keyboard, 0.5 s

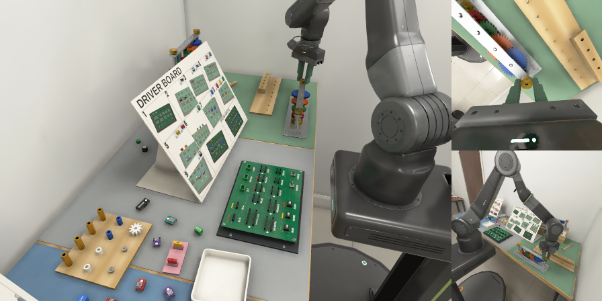R 296 477 1045, 0 100 0, -61 0 79, 25. Camera 1372, 0 62 79, 100 -1 0

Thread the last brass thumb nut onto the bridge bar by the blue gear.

> r1 s1 e56 x25
